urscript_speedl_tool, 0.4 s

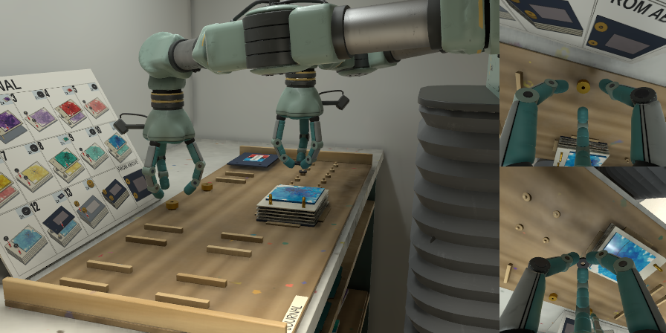R 99 239 1056, 0 100 0, -31 0 -95, 14, tips 0 -14 146, 13 7 146, -14 8 146. L -149 272 979, 1 100 0, -46 1 89, 50, tips 0 36 147, 28 -16 146, -28 -16 147. Base. Camera 325, 0 23 97, 100 0 0

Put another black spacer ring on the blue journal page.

speedl(in_tool([-0.026, 0.235, 0.003, 0.00, -0.01, 0.00]), a=5) # right
rq_move(255) # right
set_thumb([0.000, 0.000, 0.000]) # right
set_index([0.000, 0.000, 0.000]) # right
set_middle([0.000, 0.000, 0.000]) # right
speedl(in_tool([0.001, -0.002, 0.000, 0.00, 0.00, 0.00]), a=5) # left
rq_move(176) # left
set_thumb([0.000, -0.015, 0.001]) # left
set_index([0.005, -0.001, 0.003]) # left
set_middle([-0.007, -0.004, 0.003]) # left
set_base([0.000, 0.000, 0.000])
